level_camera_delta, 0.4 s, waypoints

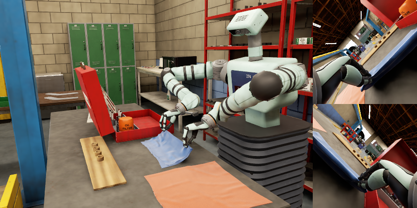R 27 388 1150, -38 91 -15, -85 -41 -34, 0, tips 13 31 105, 20 41 105, 4 40 105. L 108 389 946, -38 91 -15, 85 41 34, 0, tips 13 -30 105, 18 -40 105, 3 -39 105. Base. Camera 448, -1 22 97, 100 3 0

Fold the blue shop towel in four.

R522518508497500507500t500512496i497492497m500497498 L521518508497500508501t501487495i499506497m500503499
